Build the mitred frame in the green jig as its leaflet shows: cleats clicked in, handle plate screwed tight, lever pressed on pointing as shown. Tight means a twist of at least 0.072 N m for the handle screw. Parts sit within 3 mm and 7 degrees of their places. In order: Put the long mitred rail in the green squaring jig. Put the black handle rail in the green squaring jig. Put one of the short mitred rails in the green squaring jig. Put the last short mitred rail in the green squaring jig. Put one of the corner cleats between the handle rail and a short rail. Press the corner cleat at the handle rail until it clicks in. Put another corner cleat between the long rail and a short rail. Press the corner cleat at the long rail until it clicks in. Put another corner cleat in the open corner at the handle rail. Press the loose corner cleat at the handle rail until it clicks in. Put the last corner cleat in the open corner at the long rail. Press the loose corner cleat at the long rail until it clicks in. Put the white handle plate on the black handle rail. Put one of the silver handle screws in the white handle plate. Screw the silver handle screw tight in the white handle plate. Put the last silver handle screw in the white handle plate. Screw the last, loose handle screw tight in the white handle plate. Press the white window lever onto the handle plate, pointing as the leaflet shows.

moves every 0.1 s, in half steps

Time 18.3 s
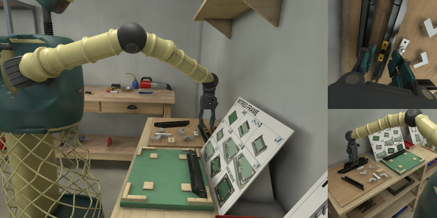C514 R561590528500600500400500501044e469486465

R500500500
hold
R500502500
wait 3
R496508498500500500503
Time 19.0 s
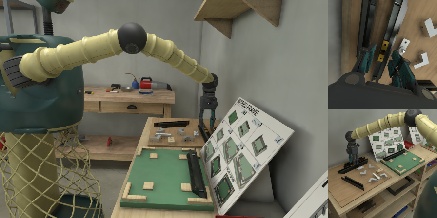C514 R562591528500600500400500501044e470486465

R494518499500498500497
R496530498
R498536498
R498530500
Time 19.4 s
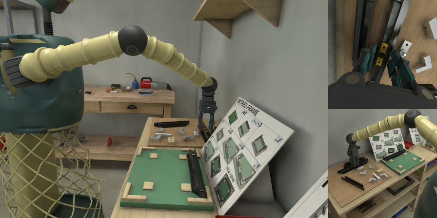C514 R561597527500600500400500500041e470489465

R498520500
R498510500
hold
hold
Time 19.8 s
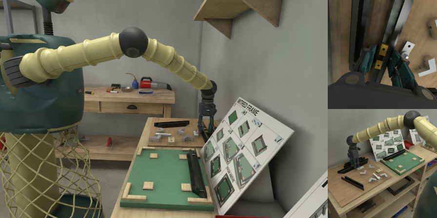C514 R560600527500600500400500500041e471490466

R500498500500500500479
hold
hold
hold
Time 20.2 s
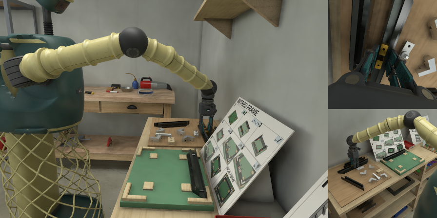C514 R560600527500600500400500500028e471490466

hold
hold
R500486500
R498470500
R483446493e486464479
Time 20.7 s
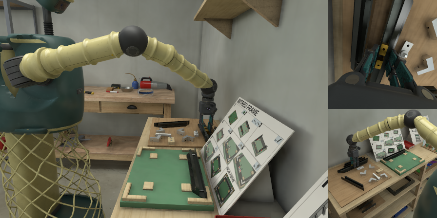C514 R560597527500600500400500500029e470488465

R465430485500502500500e475444462
R441430473500518500500e464426453
R425446464500536502500e458420453
R414468461500554502500e454422456
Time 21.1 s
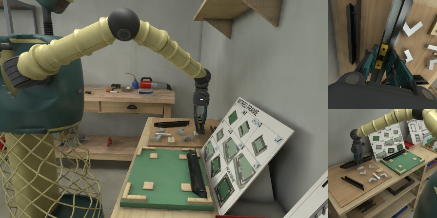C514 R549584522501600500401501514029e462473456

R410488459500570502500e453426464
R408498458500576502500e452426474
R410498457500576502500e452428484
R412496455500576502500e451428490
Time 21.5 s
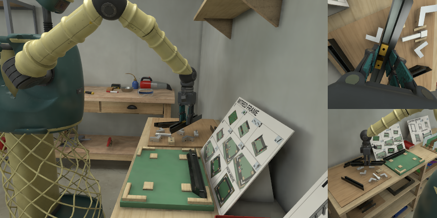C514 R529582513501600500423501564029e452456450

R414498453500576502500e450432496
R417498449498576502500e450434500
R423498444498576502500e452438504
R430498438500576502500e452442506
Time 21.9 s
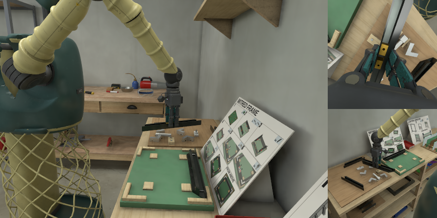C514 R511582502501600500471500596029e440441450

R436498429500576502500
R443496423500574502500
R451496418500574502500
R456498409498576502500e462466497
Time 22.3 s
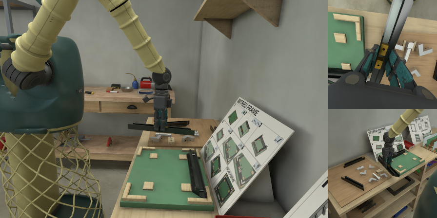C514 R498582485500600501529499596029e430431451

R462498403498574502500
R469498396498574500500
R473496392498576500500
R475496392498574500500e472486482
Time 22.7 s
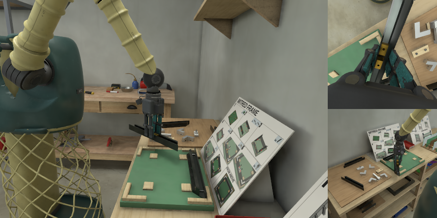C514 R490582462500600500577500564029e423425449

R475498392500574500500e476492478
R477500394500570500500e483494483
R480502403498562500500e491498487
R485508423498548500500
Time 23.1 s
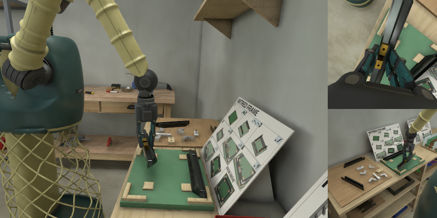C514 R485582439500600501599500515029e418424443

R489514441498532500500
R492526455498520500500
R493536466498510500500
R494534476
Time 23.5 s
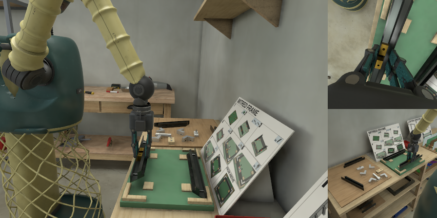C514 R483588428500600500600500497029e421428440

R497526484500500500500
R497512492
hold
hold
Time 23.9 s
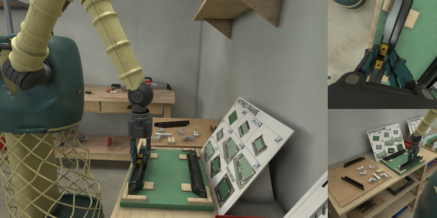C514 R482592425500600500600500497029e423430438

hold
hold
hold
R500500500502500500500
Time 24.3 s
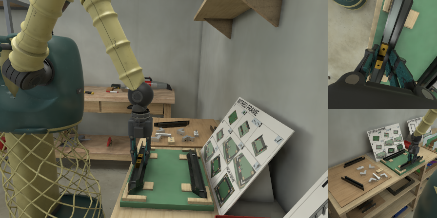C514 R482592426500600500600500497029e423430438

R500502500504500500500
R500504500504500500500
R500508500
R500508502
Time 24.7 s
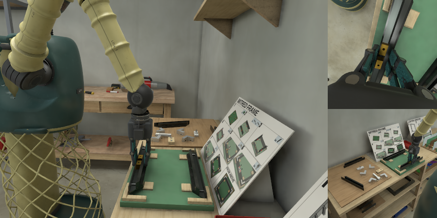C514 R482593425500600503600500497029e422431435

R500506502
R500502498
R500504498498500500500
R500506500496500500500
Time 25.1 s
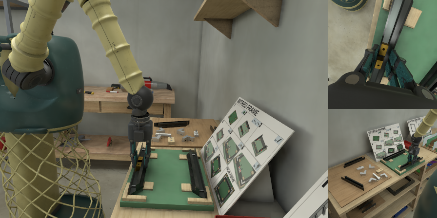C514 R482594425500600502600500497029e424432435

R500508502
R500508502
R500510500
hold
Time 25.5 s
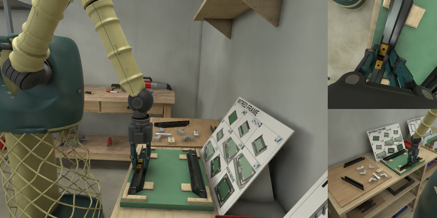C514 R482597425500600500600500497029e426433437

R500498502
hold
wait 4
R500500500500500500514
R500500500500500500513
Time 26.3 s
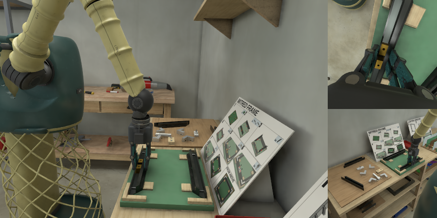C514 R482597425500600500600500497029e426433437

hold
hold
hold
hold
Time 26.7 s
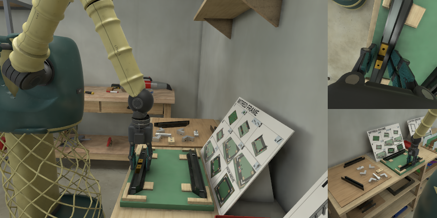C514 R482597425500600500600500497042e426433437

hold
hold
R500486502
R502472504
R513454515
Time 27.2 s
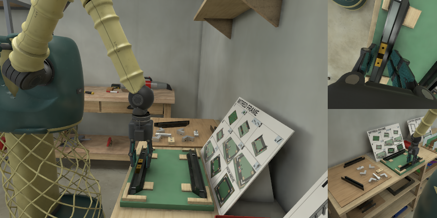C514 R483593426500600501600500497042e424432438

R531444531
R553450556
R571466574e523496552
R579484584e537508553
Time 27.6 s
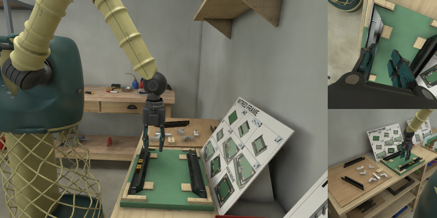C514 R496583439500600500600500497042e425428447

R580496586e545518554
R580500586e547522556
R582500585500498498500e547524556
R582500585e545528554
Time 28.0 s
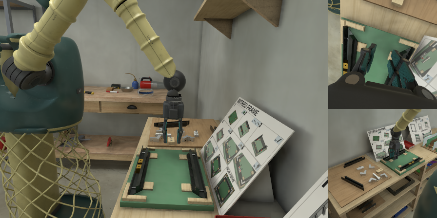C514 R514583457500600500600500497042e436432460

R582500587
R582498587
R582498585500500500504
R582498585
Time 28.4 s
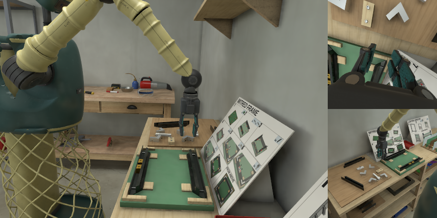C514 R532583476499600500600501498046e446440474

R582500585502498498500e538542545
R582500585e538546543
R579500584e538550549
R581502583e538556551
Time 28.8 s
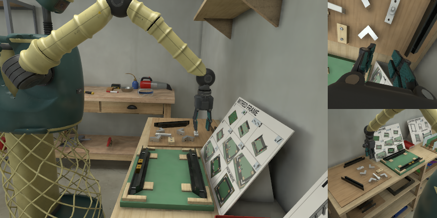C514 R551583495499600500600501498046e455451485

R584502585e538564551
R584504585500498498503e541572553
R581506583e538578551
R568518568500500498495e535578539
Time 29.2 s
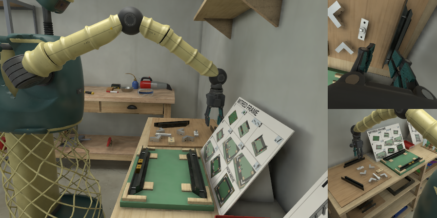C514 R569584514499600500600501499049e464467496

R553532554
R535532531
R517524517
R506512505
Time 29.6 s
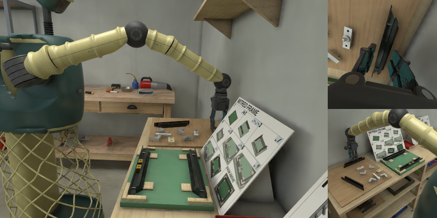C514 R575590520499600500600501499044e469480502

hold
hold
hold
hold
R500508500
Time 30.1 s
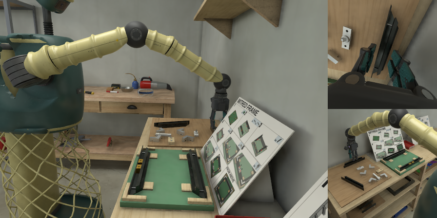C514 R575590520500600500600500499043e469480502

R500520498500498500500
R502532498
R502536500
R500532502
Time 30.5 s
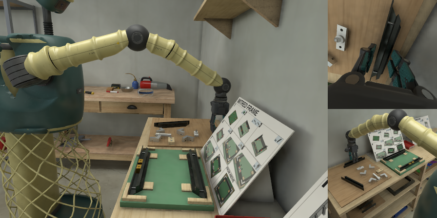C514 R576597520500600500600500500043e470484502

R500520502
R498510500
hold
hold
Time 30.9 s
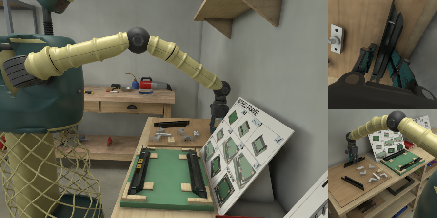C514 R576600520500600500600500500044e471486502

R500498500500500500476
hold
hold
hold
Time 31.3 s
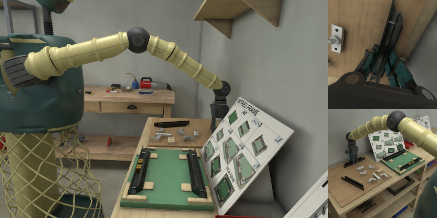C514 R576599520500600500600500500028e471486502

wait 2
R500488502
R498472500
R486448495
R465432489
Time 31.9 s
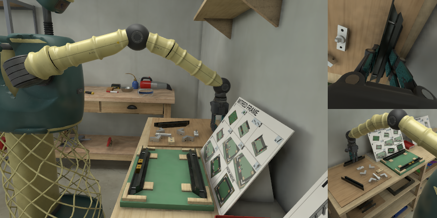C514 R575596520500600500600500500028e469481502

R436428477
R411442467
R396466463e445394473
R392488457500498502500e449410466
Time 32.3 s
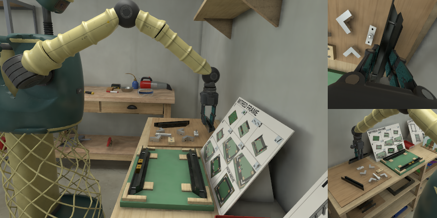C514 R557582513501600500600499500028e458456498

R399500440500488502500e456426454
R409500421500480502500e461440437
R426498406500472502500e467456421
R439498397500464502500e472468408
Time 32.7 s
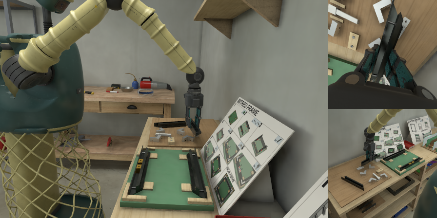C514 R537582498501600500599499514028e449442485

R450498390498460502500e473478398
R458498387498458502500e473488398
R462500385500456502500e473494394
R466498384500456502500e471498392
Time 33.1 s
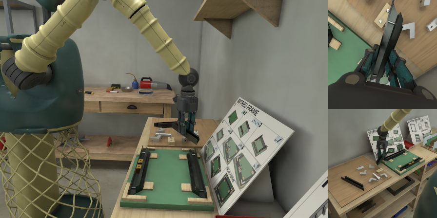C514 R528582476500600500591500541028e442439462

R468498382498456500500e467502392
R472500382498456500500
R472500384500454500500
R472498384500454500500
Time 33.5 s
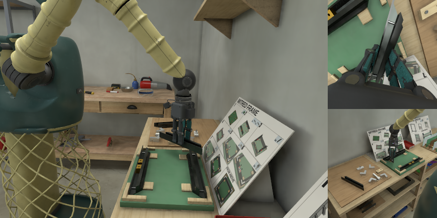C514 R520582447500600500568500573028e434440438

R474498382500454500500e453522398
R474500382498454500500e452528402
R474500384498456500500e450530406
R474500388498456500500e450532412
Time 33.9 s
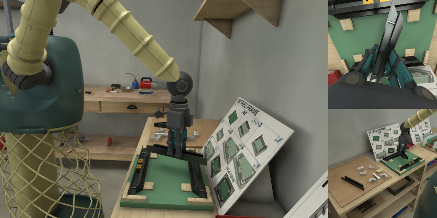C514 R514582421500600500539500592028e422446415

R477500392498456500500
R477502400500460500500
R481504419500470500500
R485508437498480500500
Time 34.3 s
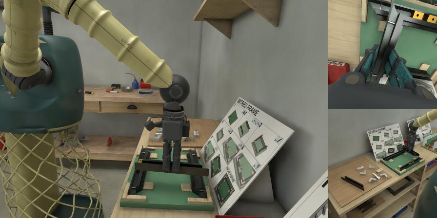C514 R509583398500600501510499599028e412453399

R490518453498488500500e486524471
R493524460498492500500
R493526468
R494520480
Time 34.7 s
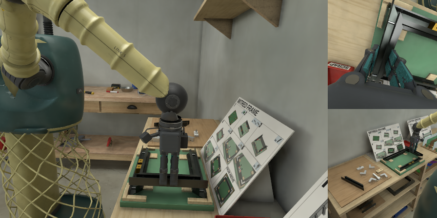C514 R507587390500600500503500600028e410458394

R497510492
hold
hold
hold
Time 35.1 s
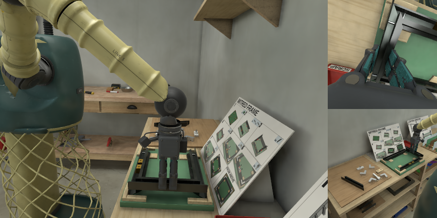C514 R506589388500600500503500600028e410459394

hold
R498496504
hold
hold
hold
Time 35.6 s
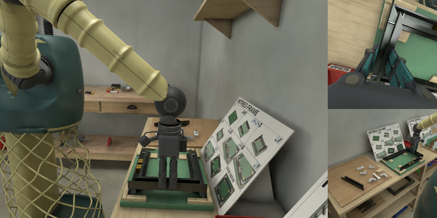C514 R506589388500600500503500600028e410459394

hold
R500502502
R502506502502500500500
R502508500
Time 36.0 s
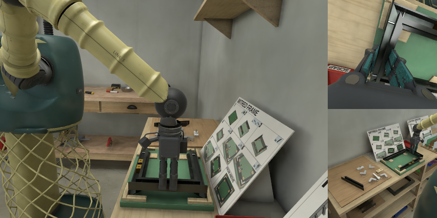C514 R506590388500600500503500600028e410460394

R500510500
R500508502
R500506504
R500506504
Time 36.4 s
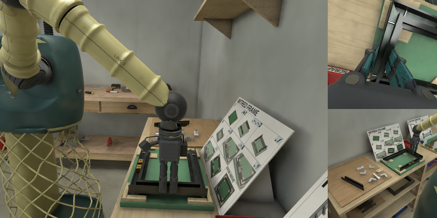C514 R507592388500600501503499600028e411461393

R498508504
R498510504
R500510504
R500508502
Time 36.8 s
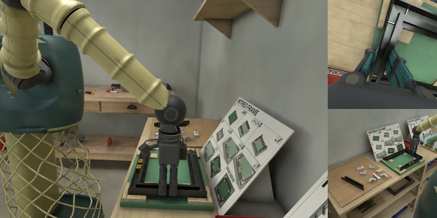C514 R506595388500600500503500600028e412462394

R500508502
R500510502
R500510502
hold
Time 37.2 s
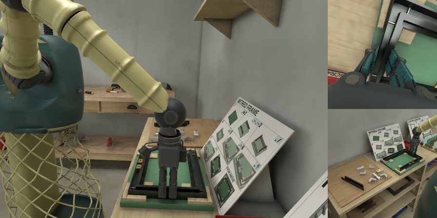C514 R506597388500600500503500600028e413463394

hold
hold
R500496502
R500492502
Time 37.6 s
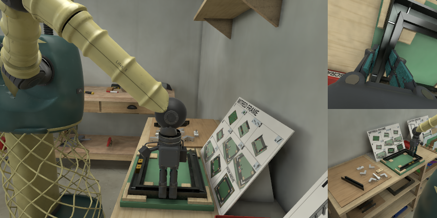C514 R506597388500600500503500600028e413463394

R498486502
R498490502
R500502502
R500510500e499510494
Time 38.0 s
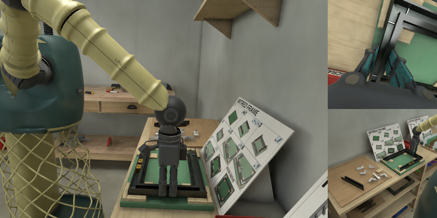C514 R506596388500600500503500600028e413462394

R500510500
hold
hold
R500500502500500500515
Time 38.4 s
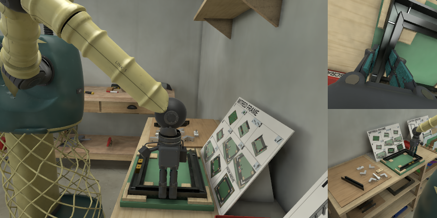C514 R506597388500600501503499600028e413463393

R500500502500500500513
hold
hold
R498498502
hold
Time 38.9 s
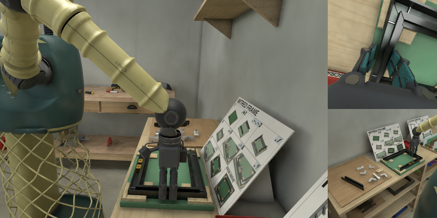C514 R506597388500600501503499600042e413463393

hold
R500486500
R500470504
R500450522
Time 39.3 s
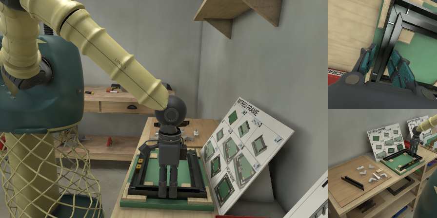C514 R506594388500600501503499600042e412462393

R502438548
R505446582500498500500e499456532
R505466610500494500500e514460541
R507486624500492500500e528464550
